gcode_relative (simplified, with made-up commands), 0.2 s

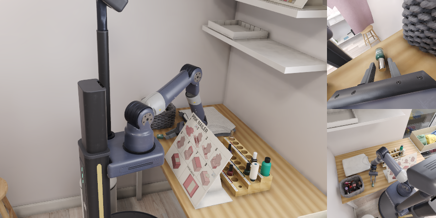R 345 228 27, -73 44 -53, 52 86 0, 37. Base. Camera -482 -1271 1034, 42 80 -44, 89 -45 4

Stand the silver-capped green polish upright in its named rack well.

G91 G1 X-4.1 Y1.1 Z-3.5 A0.0 B0.1 C-0.1 S31.7
